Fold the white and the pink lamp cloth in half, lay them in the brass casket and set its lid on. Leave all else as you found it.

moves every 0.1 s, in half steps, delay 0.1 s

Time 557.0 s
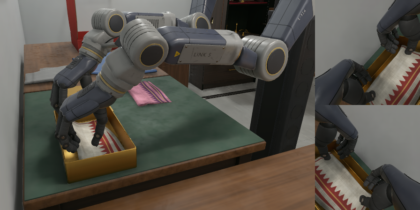C524 R451574406502600493424497435022t515528625i521565625m504565625r488566622l472568609e528536479 L462575376496600506600503508023t515472625i521435625m504435625r487434621l473432609e558539409

R502474504503500497500 L502466501501500496500
R505474504503500497500 L505470504501500496500
R505484504 L503482503
R503494503
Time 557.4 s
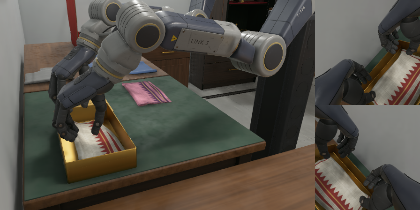C524 R452569406505600495424500435026t515527624i521567625m504567625r488568622l472570609e527533477 L463568376499600507600500508025t515473625i521433625m504433625r487432621l473430609e556536407

hold
hold
R507494516498500499500t500499500i500501500m500501500r500501500l500501500 L509494518502498501500t500502500i500499500m500499500r500499500l500499500
R513488532t500498500i500502500m500502500r500502500l500502500 L514490533t500503500i500498500m500497500r500497500l500497500
R516486540 L519490542
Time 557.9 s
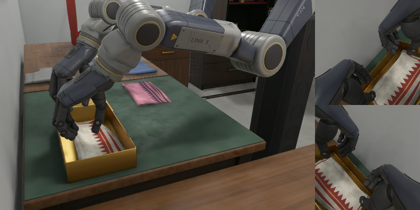C524 R452568407505600494424500435026t515526624i521568625m504568625r488568622l472570609e527534478 L463568377499600508600500508026t515474625i521432625m504433625r487432622l473430609e557537408

R518486544498502499500t500497500i500503500m500503500r500503500l500503500 L520490548501498498500t500503500i500497500m500497500r500497500l500497500
R518490549 L519492552503498500500
R519490555500502497500t500496500i500503500m500503500r500503500l500503500 L519492555503498500500t500503500i500497500m500497500r500497500l500497500
R519492561500502497500 L522492558503498500500
